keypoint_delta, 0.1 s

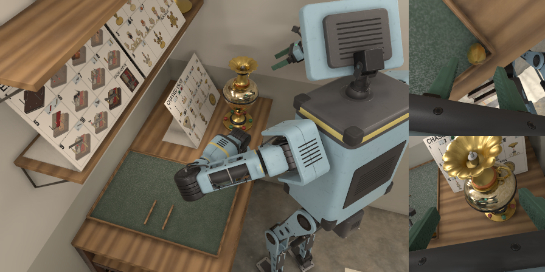R 306 865 1228, -78 61 12, 28 17 95, 110. L 129 1188 878, 1 100 0, 96 0 29, 50. Base. Camera 1274, -1 74 67, 100 1 0

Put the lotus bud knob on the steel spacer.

L500502500 B500500500
